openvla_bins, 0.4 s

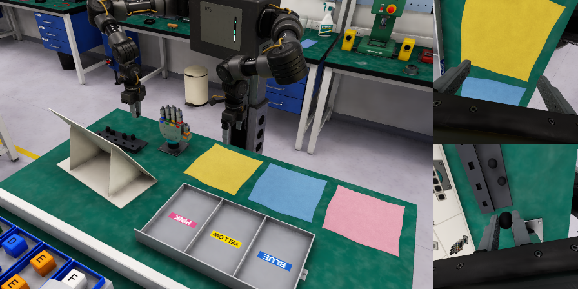R -359 -138 1476, -2 81 58, 47 -51 72, 21. L 62 -43 1317, -2 80 59, 47 -52 72, 110. Base. Camera 924, 1 -81 -59

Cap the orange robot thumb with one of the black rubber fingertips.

131 82 93 128 128 128 34 128 128 128 128 128 128 255 128 128 128
